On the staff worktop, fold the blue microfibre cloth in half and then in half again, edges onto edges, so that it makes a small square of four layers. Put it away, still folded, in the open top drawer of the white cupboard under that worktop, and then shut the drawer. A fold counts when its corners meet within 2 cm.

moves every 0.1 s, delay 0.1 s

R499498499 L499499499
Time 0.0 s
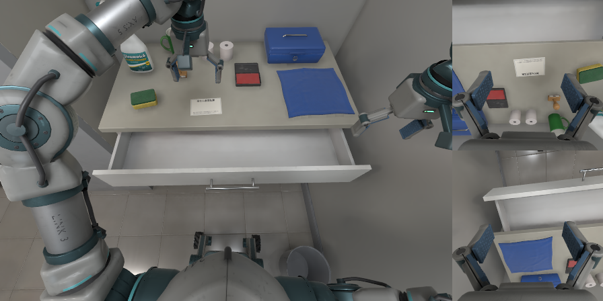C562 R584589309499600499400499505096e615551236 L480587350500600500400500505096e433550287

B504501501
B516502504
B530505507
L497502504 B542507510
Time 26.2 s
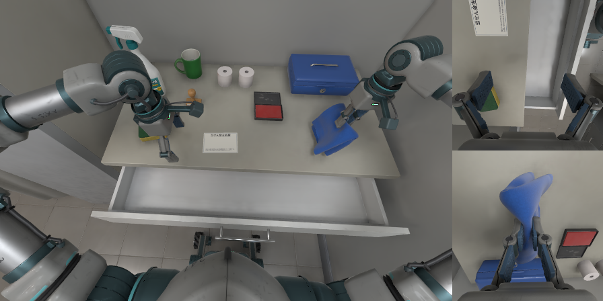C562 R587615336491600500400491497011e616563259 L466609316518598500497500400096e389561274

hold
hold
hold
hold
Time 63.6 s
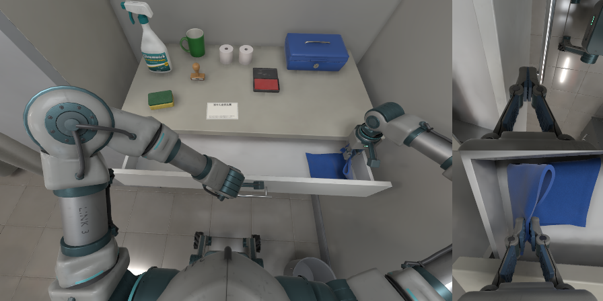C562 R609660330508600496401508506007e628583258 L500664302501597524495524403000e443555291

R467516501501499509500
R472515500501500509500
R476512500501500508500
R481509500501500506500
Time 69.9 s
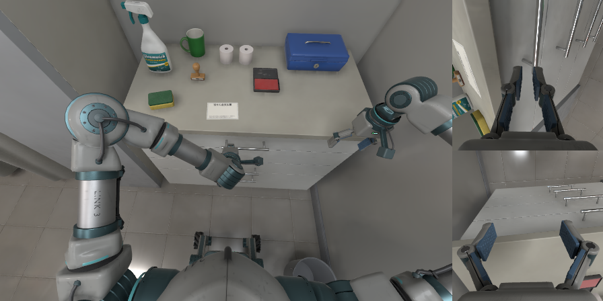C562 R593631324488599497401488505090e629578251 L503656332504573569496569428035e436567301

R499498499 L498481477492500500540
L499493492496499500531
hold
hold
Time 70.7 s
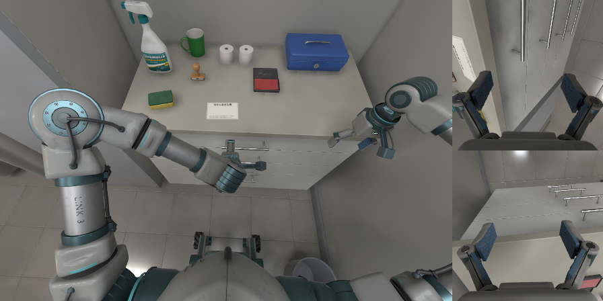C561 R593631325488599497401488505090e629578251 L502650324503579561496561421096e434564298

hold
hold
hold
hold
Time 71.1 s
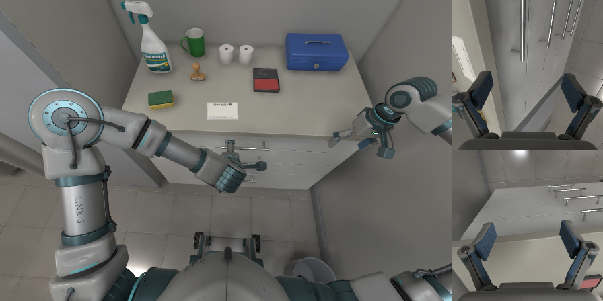C562 R593631325488599497401488505090e629578251 L502650324503579561496561421096e434564298

hold
hold
hold
hold
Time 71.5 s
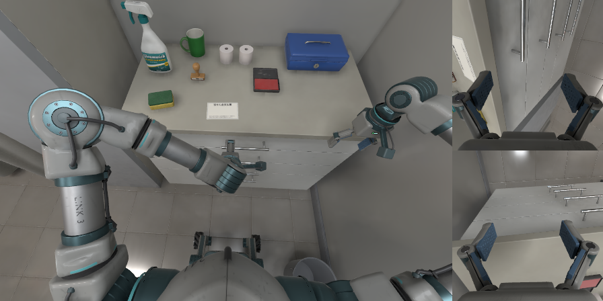C562 R593631325488599497401488505090e629578251 L502650324503579561496561421096e434564298

done
